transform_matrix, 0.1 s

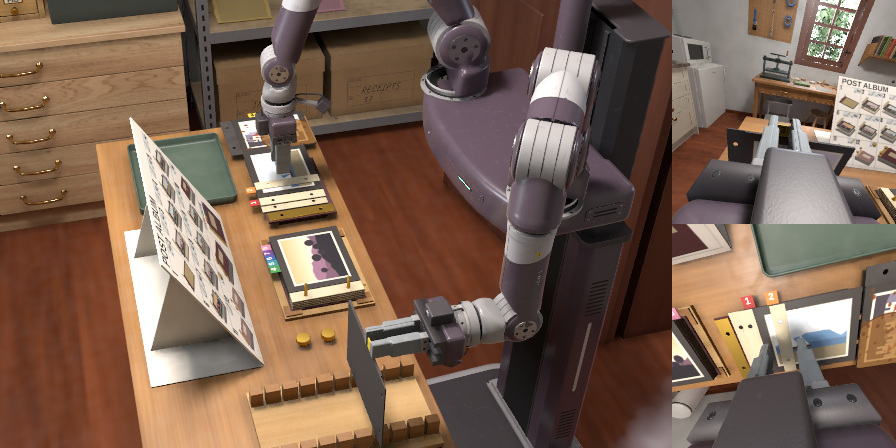R 397 -262 943, 0 0 -100, -7 -100 0, 36. L 437 386 1066, 100 -6 -1, -6 -100 0, 18. Base. Camera 842 1343 2129, -26 -73 -63, -95 32 2
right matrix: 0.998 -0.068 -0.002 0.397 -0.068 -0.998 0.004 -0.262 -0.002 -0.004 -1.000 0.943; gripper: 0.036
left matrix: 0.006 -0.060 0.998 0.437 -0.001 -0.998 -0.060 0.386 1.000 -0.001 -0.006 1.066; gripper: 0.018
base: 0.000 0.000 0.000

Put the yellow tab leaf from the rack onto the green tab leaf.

right matrix: 0.998 -0.068 -0.002 0.397 -0.067 -0.998 0.004 -0.262 -0.002 -0.004 -1.000 0.943
left matrix: 0.002 -0.061 0.998 0.438 -0.001 -0.998 -0.061 0.386 1.000 -0.001 -0.002 1.078; gripper: 0.000
